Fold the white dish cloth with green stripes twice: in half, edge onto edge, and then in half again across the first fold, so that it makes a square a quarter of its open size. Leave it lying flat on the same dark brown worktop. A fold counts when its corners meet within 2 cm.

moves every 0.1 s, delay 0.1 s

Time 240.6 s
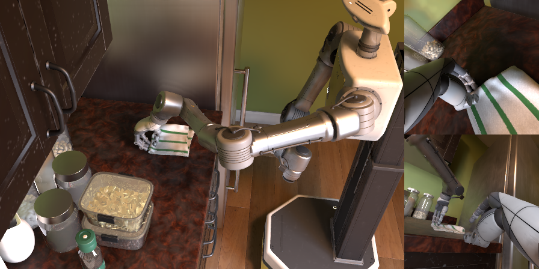C543 R534779541411543516467415542015t515529634i516573636m507547580r489543571e601802604 L454786546513599499598486486011t517462633i525436635m506433635r489435631e527717473

Li501495501
hold
hold
L500495501t500503500i500497500m500498499r500497500
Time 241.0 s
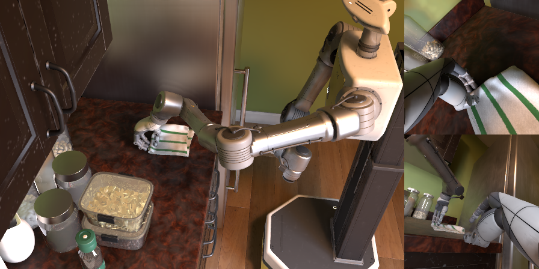C543 R534779541411543516467415542015t515529634i516573636m507547580r489543571e601802604 L454786546513599499598486486015t516465634i525434635m506433636r489433631e527717473

L499489501t499506500i500495501m500495500r500495500
L500483501t499505500i500495500m500495500r500495500
L502480501500501501500e499487500
L506482505500508501500
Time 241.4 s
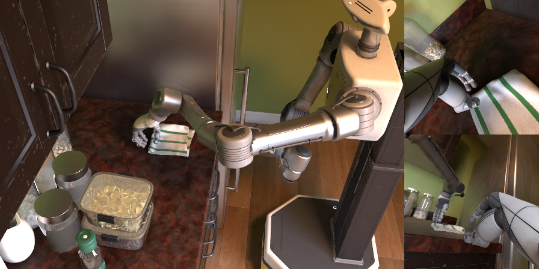C543 R534779541411543516467415542015t515529634i516573636m507547580r489543571e601802604 L453781546513599499598487486025t515470634i525429635m506429636r489428631e527715473

L510486510500515501500
L511489512501518502500
L511489513501519502500
L511490512501519501500
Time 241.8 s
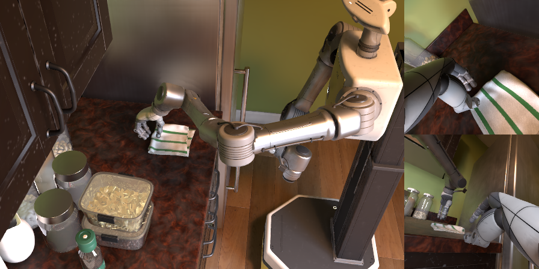C543 R534779541411543516467415542015t515529634i516573636m507547580r489543571e601802604 L457776550510599497593489465026t515470634i525428635m506428636r489427631e527711471

L511489512501519501500
L511490511501519501500
L511492511500519501500
L511496511500519500500
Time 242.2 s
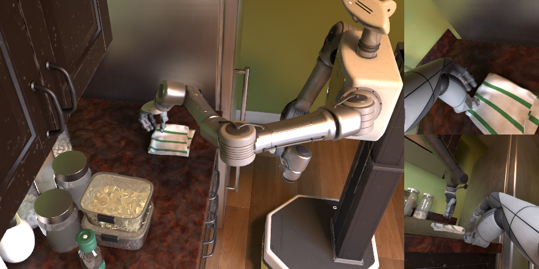C543 R534779541411543516467415542015t515529634i516573636m507547580r489543571e601802604 L461772554507600495579491440026t515470634i525428635m506428636r489427631e528709469

L510498511500519499500
L509499511499519499500e498496508
L509499510499519500500
L509498510499519500500
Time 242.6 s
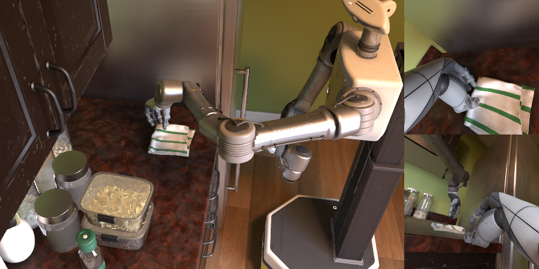C543 R534779541411543516467415542015t515529634i516573636m507547580r489543571e601802604 L464772559506600492559490420026t515470634i525428635m506428636r489427631e527708471

L510498510499519499500
L509499511499519499500
L509499510499519500500
L509499510499518500500
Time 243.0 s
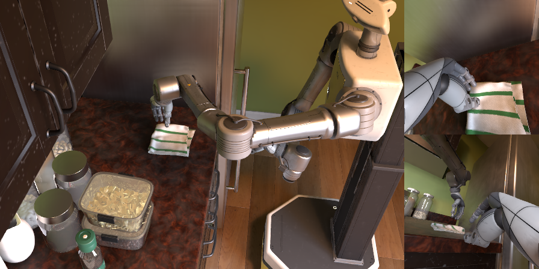C543 R534779541411543516467415542015t515529634i516573636m507547580r489543571e601802604 L467772562504599490537489408026t515470634i525428635m506428636r489427631e526708474

L510499510499518499500
L510499510499519499500
L509499510499519500500
L508499509499516500500
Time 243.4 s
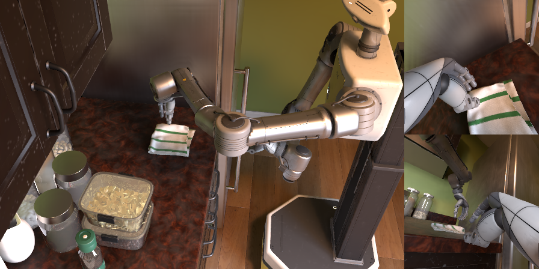C543 R534779541411543516467415542015t515529634i516573636m507547580r489543571e601802604 L471772566501599488510488401026t515470634i525428635m506428636r489427631e525710480

L508499508499513499500e497500516
L506499506499510499500
L504498504499507500500
L503499502500504500500
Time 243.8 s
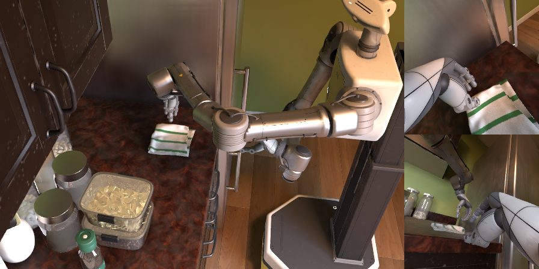C543 R534779541411543516467415542015t515529634i516573636m507547580r489543571e601802604 L473772570499599487488487402026t515470634i525428635m506428636r489427631e524711485

hold
hold
hold
Rt500502500i500504500m500500501
Rt503520498i499526500m499501516r500499507
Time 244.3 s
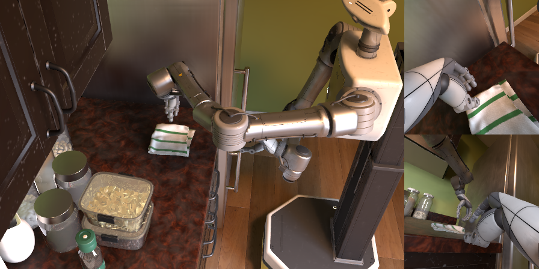C543 R534779541411543516467415542015t515529634i516573636m507547580r489543571e601802604 L473772570499599487486487402026t515470634i525428635m506428636r489427631e523711486

Rt509547488i503554490m497533550r498509536
Rt513565473i506566477m495589547r495553558
Rt512554471i511551474m498609515r492601535
Rt507532478i509525483m501582484r492599501
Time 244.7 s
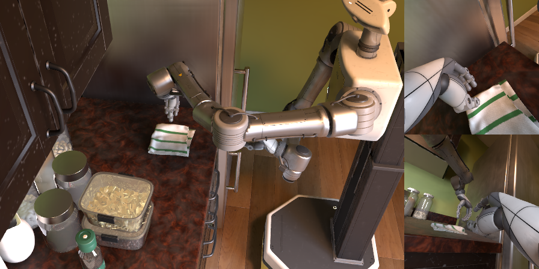C543 R534779541411543516467415542014t523570625i519624628m504578631r487553609e601802604 L473772570499599487486487402026t515470634i525428635m506428636r489427631e523711486

Rt503511491i506510491r498560479
Rt500502498i501499501m501507495
Rt499493502i494477518m500482511r501495504
Rt497478498i490439529m499424516r503452519
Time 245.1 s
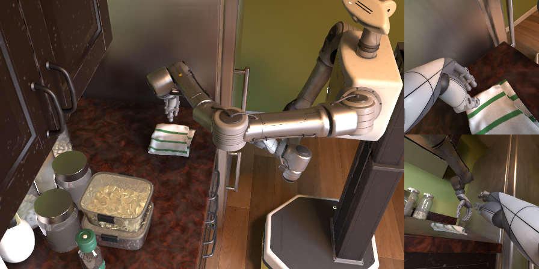C543 R534779541411543516467415542038t529601605i528650610m505660616r481651611e601802604 L473772570499599487486487402026t515470634i525428635m506428636r489427631e523711486

Rt494458488i492415522m501394480r506405499
Rt494454482i498426506m503414451r507406459
Rt497471484i501459498r505443447
Rt500490488i501484497
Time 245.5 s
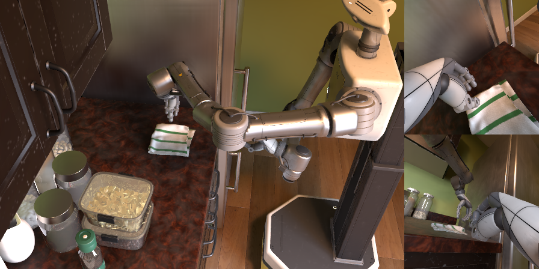C543 R534779541411543516467415542000t523561600i517574639m505554604r487559612e601802604 L473772570499599487486487402026t515470634i525428635m506428636r489427631e523711486

Rt500498496i500495499m500499494
Rt500498499i500496499r501500493
R499499503499500499500t500498499m500500498r500500494
R494498506498501498500t500498499i500498499e493497503
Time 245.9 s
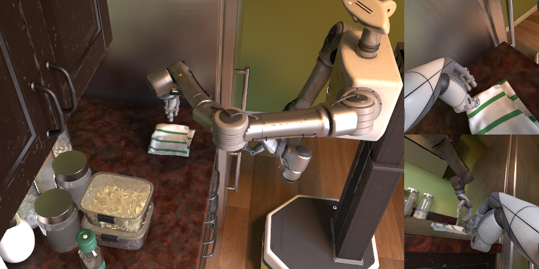C543 R534779541411543516467415542000t523549589i518554635m507547581r489543576e601802604 L473772570499599487486487402026t515470634i525428635m506428636r489427631e523711486

R488497510497502496500t500499498r500500499e485494505
R483496514497502494500t500500498e480491508 L501499501
R477496519495502491500e476489511
R472495523494503489500i500502501e474487512
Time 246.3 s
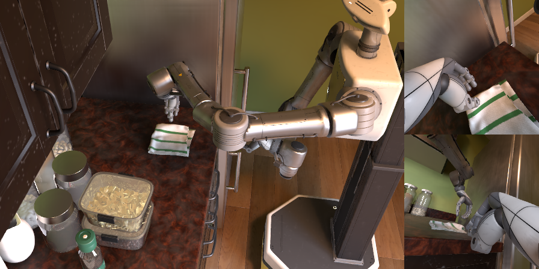C543 R530779543413547516464418545000t522547588i519550634m507547580r489543571e596800606 L473772570499599487486487402026t515470634i525428635m506428636r489427631e523711486

R469494525494504488500e480490508
R468494526493504488500e487493505
R471494524493504489500e490494502
R475495520495503491500
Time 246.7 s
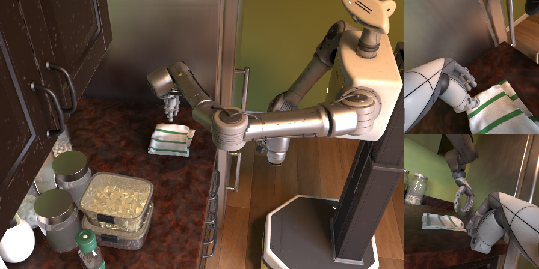C543 R517778553423562515454429553000t522547587i519551634m507547580r489543571e588796610 L473772570499599487486487402026t515470634i525428635m506428636r489427631e523711486

R480496516496502493500
R486497512497502495500e489494503
R492497508498502497500e489494504
Re494496502
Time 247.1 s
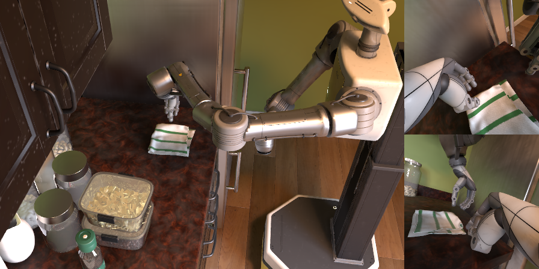C543 R506777561433573513447441561000t522547587i519551634m507547580r489543571e584794611 L473772570499599487486487402026t515470634i525428635m506428636r489427631e524711486

hold
R502499501500500500500
hold
R500500501 L501500501
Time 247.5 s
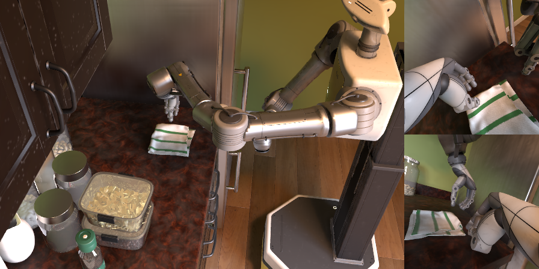C543 R505776562434574513447442561000t522547587i519551634m507547580r489543571e583793611 L473772570499599487486487402026t515470634i525428635m506428636r489427631e524711486

R498502502 L501503501
R496503503500501500500 L502507501
R494505505 L502510502
R491507506500502500500 L502513502
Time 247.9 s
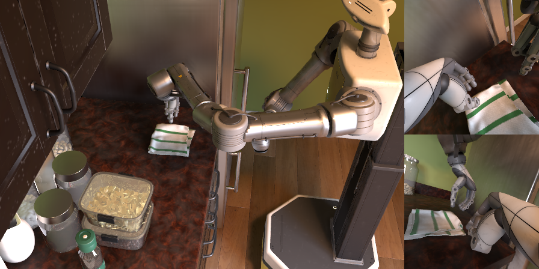C543 R504778562434574514447442562000t522547587i519551634m507547580r489543571e583793611 L473774570499599487486487402026t515470634i525428635m506428636r489427631e523712486

R489509507 L502516502
R489508506500502500500 L502516502
R491507506500502500500 L502514502
R493505505 L502511502
